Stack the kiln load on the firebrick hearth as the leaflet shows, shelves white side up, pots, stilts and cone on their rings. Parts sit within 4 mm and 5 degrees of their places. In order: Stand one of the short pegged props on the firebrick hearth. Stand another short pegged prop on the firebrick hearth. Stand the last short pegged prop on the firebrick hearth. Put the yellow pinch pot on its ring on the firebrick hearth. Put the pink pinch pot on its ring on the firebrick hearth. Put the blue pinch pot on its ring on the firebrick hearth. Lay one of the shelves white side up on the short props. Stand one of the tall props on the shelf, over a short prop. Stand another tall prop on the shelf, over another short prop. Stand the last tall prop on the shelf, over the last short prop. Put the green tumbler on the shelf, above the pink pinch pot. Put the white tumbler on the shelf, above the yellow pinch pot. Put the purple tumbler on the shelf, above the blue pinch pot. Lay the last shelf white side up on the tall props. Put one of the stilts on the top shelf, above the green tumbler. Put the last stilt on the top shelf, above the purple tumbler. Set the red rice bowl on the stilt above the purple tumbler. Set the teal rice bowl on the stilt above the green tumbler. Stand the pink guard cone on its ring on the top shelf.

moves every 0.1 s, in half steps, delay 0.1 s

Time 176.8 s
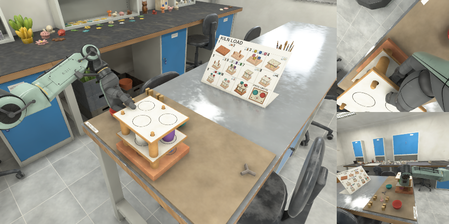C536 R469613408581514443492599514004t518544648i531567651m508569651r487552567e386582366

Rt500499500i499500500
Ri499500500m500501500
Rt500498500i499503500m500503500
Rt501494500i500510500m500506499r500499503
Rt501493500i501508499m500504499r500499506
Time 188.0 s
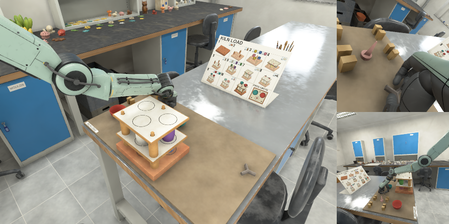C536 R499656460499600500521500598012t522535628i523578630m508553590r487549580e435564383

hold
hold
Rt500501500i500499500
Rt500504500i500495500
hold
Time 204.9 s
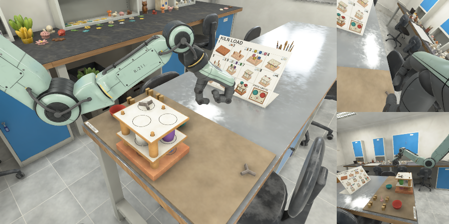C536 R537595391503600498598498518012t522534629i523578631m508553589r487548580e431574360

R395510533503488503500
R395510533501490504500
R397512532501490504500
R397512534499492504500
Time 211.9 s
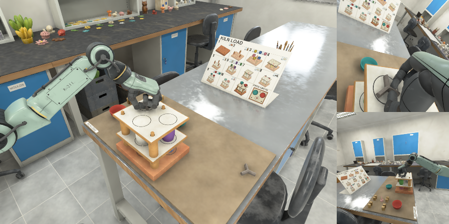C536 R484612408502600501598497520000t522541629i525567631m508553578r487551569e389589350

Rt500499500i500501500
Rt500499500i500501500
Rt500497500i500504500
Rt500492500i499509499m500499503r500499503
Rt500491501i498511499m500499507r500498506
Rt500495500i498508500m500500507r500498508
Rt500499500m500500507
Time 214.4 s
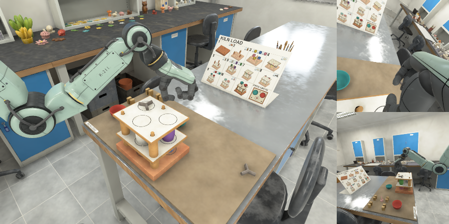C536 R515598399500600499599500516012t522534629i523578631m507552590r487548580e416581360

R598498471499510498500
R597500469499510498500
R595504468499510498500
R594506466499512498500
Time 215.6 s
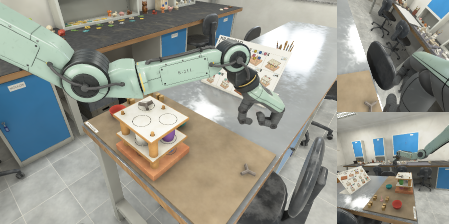C536 R573605373498600500600502493012t522534629i523578631m507552590r487548580e459551357

R504524499
hold
hold
hold
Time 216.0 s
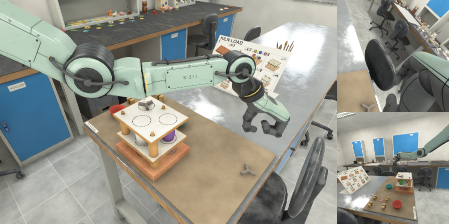C536 R576610371500600500600500492012t522534629i523578631m507552590r487548580e460549356

hold
hold
hold
R500502500
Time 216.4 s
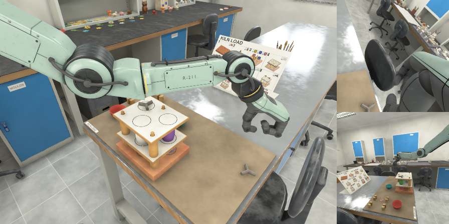C536 R576610371500600500600500492012t522534629i523578631m507552590r487548580e460549356

hold
R500500500
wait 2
R500502500
R500510500e500510500
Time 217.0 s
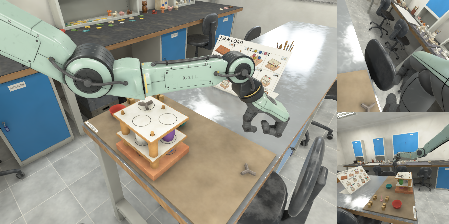C536 R576610371500600500600500492012t522534629i523578631m507552590r487548580e460549356

R500522500e500524500
R498536501e498536501
R500546500e500538500
R500550500e501538502
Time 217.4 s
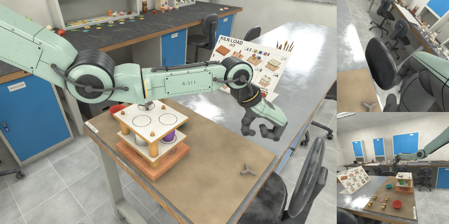C536 R576615371500600500600500492012t522534629i523578631m507552590r487548580e460554356

R500542500e501538502
R500536500e500540500
R500538500e500540500
R500540500e500540500
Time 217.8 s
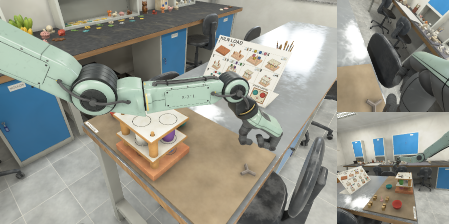C536 R576626371500600500600500492012t522534629i523578631m507552590r487548580e460564356

R500540500e500540500
R500538500e500540500
R500538500e500540500
R500538500e500540500
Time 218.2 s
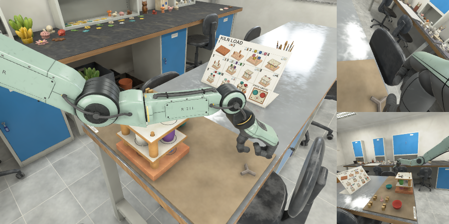C536 R576635371500600500600500492012t522534629i523578631m507552590r487548580e460573356

R498538501e500542500
R500540500e498540501
R500538500e501540502
R500530500e500542500
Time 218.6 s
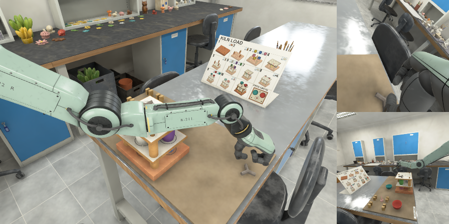C536 R576644371500600500600500492012t522534629i523578631m507552590r487548580e460582356

R500518500e498532501
R498508501
hold
hold
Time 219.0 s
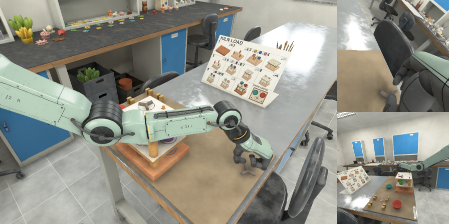C536 R576648371500600500600500492012t522534629i523578631m507552590r487548580e460587356

hold
R500516500
R500530500
R500536500
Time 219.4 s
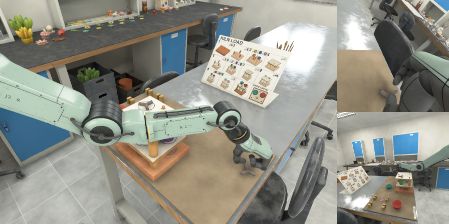C536 R575650371500600500600500492012t522534629i523578631m507552590r487548580e460586356

R501532502
R501524502
R500516500
R500508500
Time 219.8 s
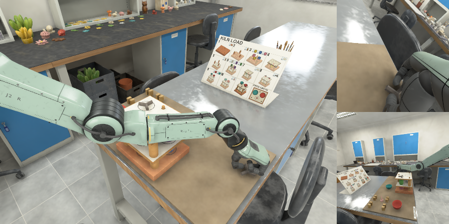C536 R576656372500600500600500492012t522534629i523578631m507552590r487548580e461585356

hold
hold
Rt500501500i500498500
Rt500505500i501495500
hold
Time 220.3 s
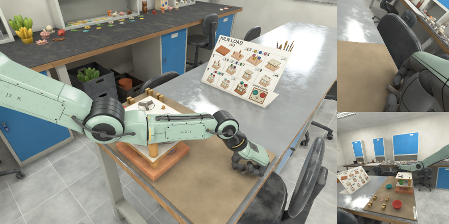C536 R576657372500600500600500492010t522535629i523577631m507552590r487548580e462585356

Ri501495500
Ri500495500
Rt500501500i500495500
Rt500501500i500495500
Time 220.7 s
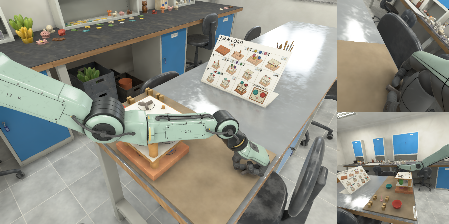C536 R576657372500600500600500492003t522539629i524571631m507552590r487548580e462585356

Rt500503500i501495500
Rt500504500i501495500
Rt500504500i501495500
Rt500500499i500499499
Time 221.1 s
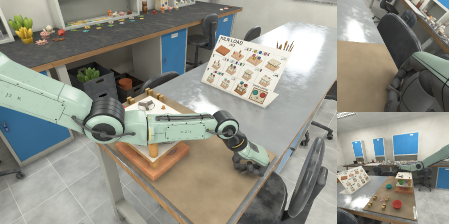C536 R576657372500600500600500492000t522542629i525567631m507552590r487548580e462585356

Rt500502498i500498498m500500498r500500498
Rt500503498i500497498m501500496r500500496
hold
Rt501504499m500500496r500500496
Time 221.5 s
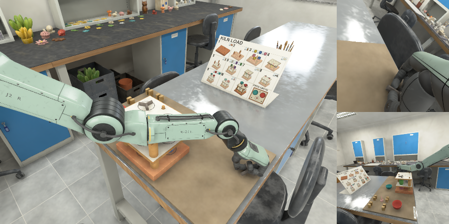C536 R576657372500600500600500492000t522542628i525567630m508552586r487548576e461585356

Rm500500496r500500497
Ri501496499m500500496r500500497
Rm500500496r500500497
R500496500
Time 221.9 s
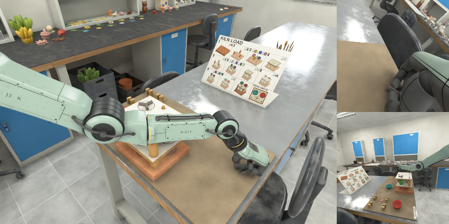C536 R576657372500600500600500492000t522542629i525567631m508552582r487548573e461585356

R500490500m500500497r500501498
R500486500
R500486500m500501498r500501498
R500490500
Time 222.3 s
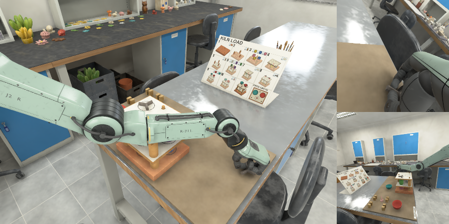C536 R576655372500600500600500492000t522542629i525566631m508552579r487549571e461585356

Rr500502499
hold
hold
R500496500
R500486500e500490500
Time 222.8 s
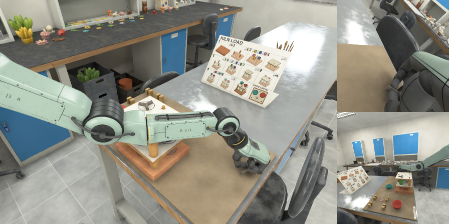C536 R576654372500600500600500492000t522542629i525566631m508553578r487551569e461586356

R500474500e500474500
R500462500e500464500
R500454500e498462501
R500454500e498464501
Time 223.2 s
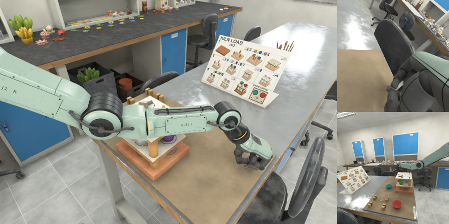C536 R576647372500600500600500492000t522542629i525566631m508553578r487551569e461581356

R500458500e498464501
R498464501e498464501
R500464500e500462500
R500464500e500462500
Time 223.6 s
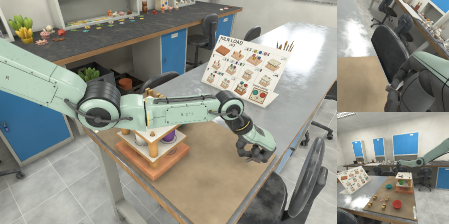C536 R576637372500600500600500492000t522542629i525566631m508553578r487551569e461571356

R500462500e500462500
R500462500e498462501
R500464500e500462500
R500464500e500462500
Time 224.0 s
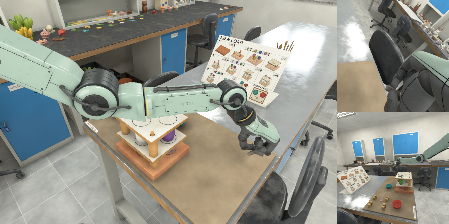C536 R576630372500600500600500492000t522542629i525566631m508553578r487551569e461564356

R500462500e498462501
R500462500e498462501
R498462501e498462501
R498466501e500460500
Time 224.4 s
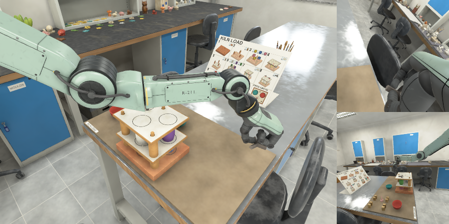C536 R576621372500600500600500492000t522542629i525566631m508553578r487551569e461556356

R500474500e502458501
R500486500e502474501
hold
hold
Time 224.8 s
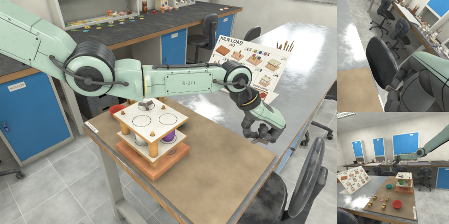C536 R576617372500600500600500492000t522542629i525566631m508553578r487551569e461548356

hold
hold
R498496501
R494486502500496500500
R489474505498488501500
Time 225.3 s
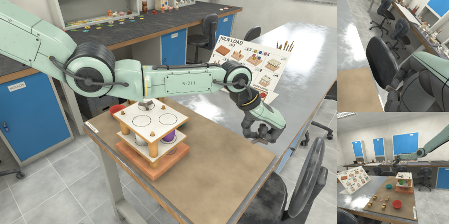C536 R575616372500600500600500493000t522542629i525566631m508553578r487551569e460549356

R478468509498480501500
R466466512498472501500
R458464514499468502500
R454464515499466502500
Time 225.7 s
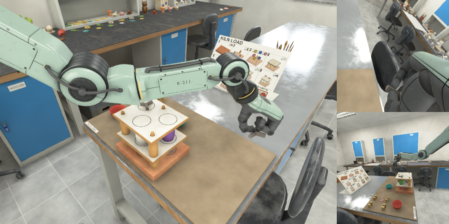C536 R570609374500600498599500510000t522542629i525566631m508553578r487551569e454557355

R453466516501464502500
R453468516501464502500
R449468517499466502500
R445468518499466504500
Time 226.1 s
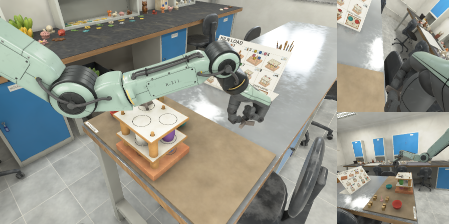C536 R560602377501600498594500533000t522542629i525566631m508553578r487551569e449561353

R437470520501464504500
R429472521501464502500
R417478522501464502500
R407488525502464501500
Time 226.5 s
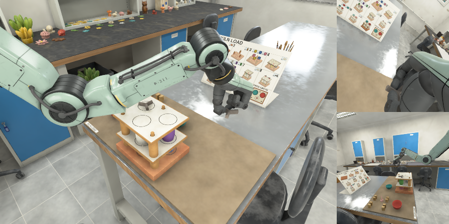C536 R547596381501600497582501557000t522542629i525566631m508553578r487551569e443567352

R405502526502466501500
R407514523503466503500
R414522521503464503500
R424526518501464504500
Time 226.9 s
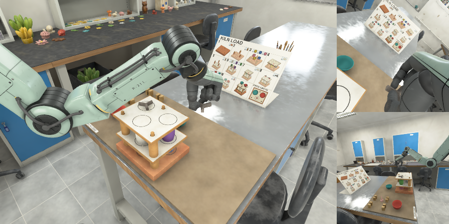C536 R524596387503600499562499579000t522542629i525566631m508553578r487551569e429576350

R430530516502464506500
R434532515502466506500
R437534514501468504500
R445534512501470504500
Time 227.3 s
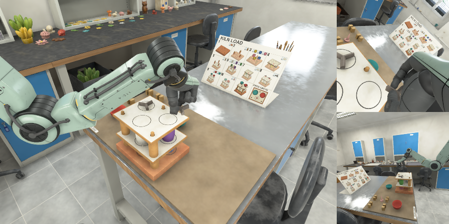C536 R510601390502600500542499591000t522542629i525566631m508553578r487551569e424579350

R460532507499478504500
R478528504499486502500
R492516502
hold
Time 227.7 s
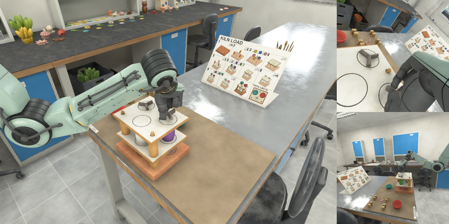C536 R501608392500600500525500597000t522542629i525566631m508553578r487551569e419581350

R500500500
hold
R498500501502500501500
hold
R500502500504502501500
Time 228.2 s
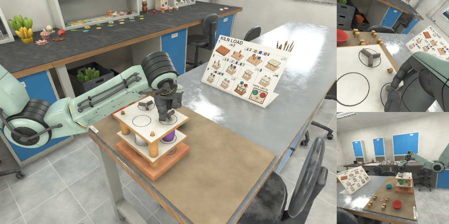C536 R501609392500600501525499597000t522542629i525566631m508553578r487551569e419581350

R502504499506504500500
R499504498506504500500
R498502499506504500500
R498502501506504500500
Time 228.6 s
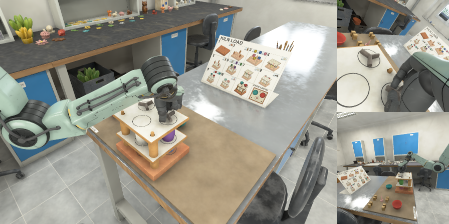C536 R501610392499600505527495596000t522542629i525566631m508553578r487551569e417582349

R500504500506504500500
R499504498506504500500
R499504498506502500500
R499504498506502500500
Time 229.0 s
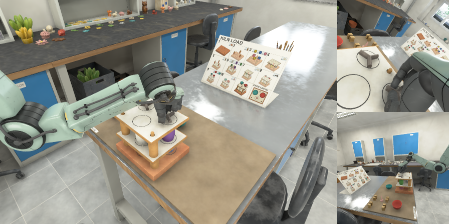C536 R501610392499600510530491595000t522542629i525566631m508553578r487551569e415583348

R500508500
R500512500502502499500t501502499i500497498
R498510501t500501500i500499500
R498504501t500499500i500501500
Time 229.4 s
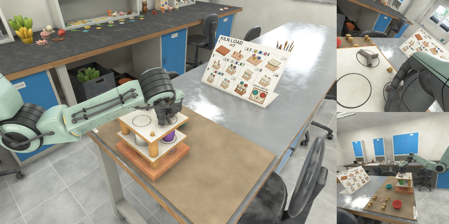C536 R501612392499599512531488594000t522542629i525566631m508553578r487551569e414583347

hold
Rt500498500
Ri500501500
Rt501495501i500503500
Rt501491501i499510499m500499503r500499503
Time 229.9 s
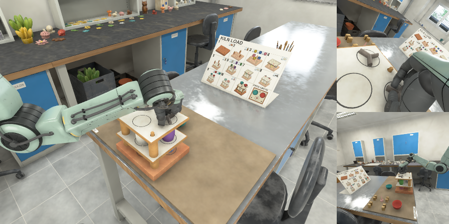C536 R501612392500599512532488594001t522541628i525568631m508553578r487551569e414583347

Rt501487501i499511499m500499507r500498506
Rt500487502i498508500m500500507r500499506
Ri499503500m500500507r500499506
Rt500494501m500500505r500499505
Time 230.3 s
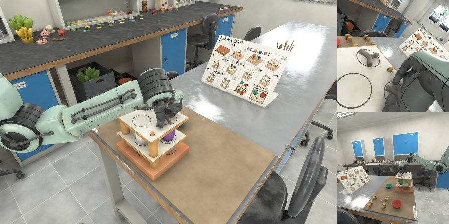C536 R500612392500599512532488594017t522530628i523579631m508553586r487550576e414583347

Rt500495502i500499500
Rt500497502m500500502
hold
Rt500498502
Rt500499501
hold
Rt500499501
hold
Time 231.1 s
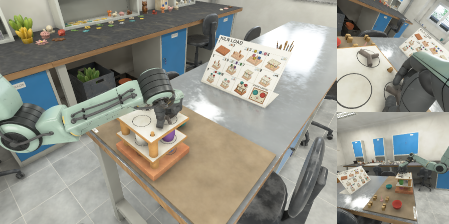C536 R500612392500599512532489594016t523530628i523578631m508552589r487549579e414583347

Rt499500501
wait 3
Rt500500501
hold
hold
R502492501
R501476502t499500501
R499460502t500501500
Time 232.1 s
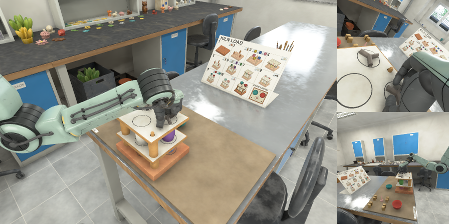C536 R500611392499599512532489594015t522531629i523578631m508552589r487549579e415583347

R495456506t500502500
R493464510t500503500
R489478514t500502500
R492492509
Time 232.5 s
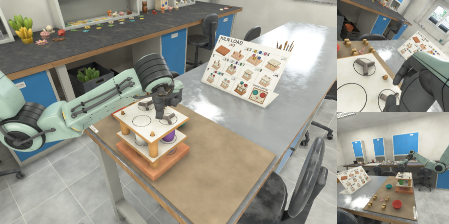C536 R499602394500599512531488594013t522533629i523578631m508552589r487549579e416583348

R497498503
hold
hold
hold
Rt501497504i500504505m499500505
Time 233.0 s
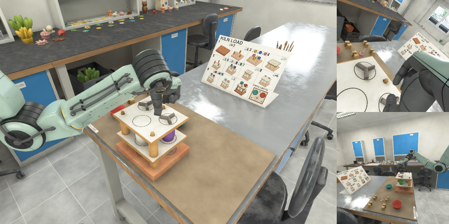C536 R498602395499599512532488594012t522534629i523578631m508552589r487549579e416583348

Rt500485515i500519517m499505525
Rt500470519i503535519m497531550
Rt500460514i506538512m500560553
Ri506526502m501561534
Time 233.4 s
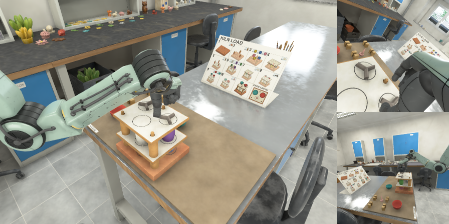C536 R498602395499599512532488594071t522506648i525613651m505579639r487549579e416583348

R500500500t498483500i505511499
Rt497493499i503504499m502522501
hold
hold
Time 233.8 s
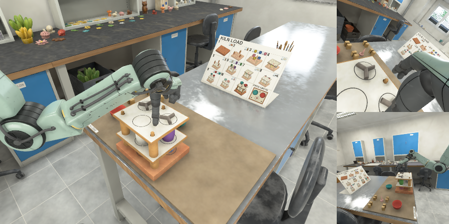C536 R498602395499599512532488594115t520489648i530625649m508622650r487549579e416583348

R491486511t499505501i500498501m500498500
R478474523t500509501i500494500m500493499
R459474545498500501500t500509501i500491500m500490499
R442478567t500506500i500490500m500490500
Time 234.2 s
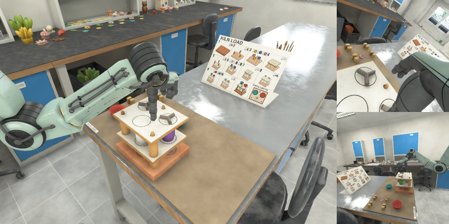C536 R495598398500599512532489594107t520494649i531620650m508620650r487549579e415583349

R431486578t500505500i500495500m500495500
R428496582499502498500t500505500i500495500m500495500
R427514580499508498500t500505500i500497500m500498500
R431530578499512498500t500502500i500499500
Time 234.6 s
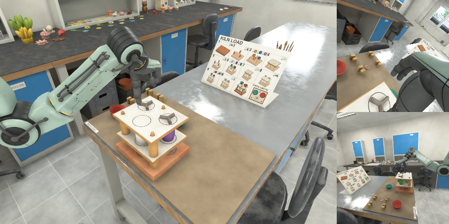C536 R480596416501599511533490594092t520501649i531612650m508612650r487549579e407585353

R435544575497512497500i500499500m500498500
R434550574497514497500
R432544572498514499500m500499500
R428538573496510501500
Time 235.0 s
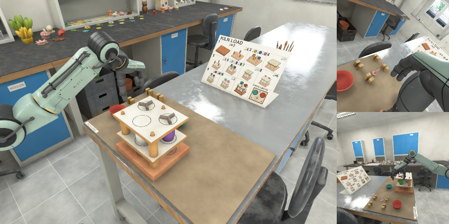C536 R465606432503600507543492590089t520502649i531610650m508610650r487549579e394588353

R427540571495508504500
R428546569495508504500
R437562562497506503500
R448580551497504503500
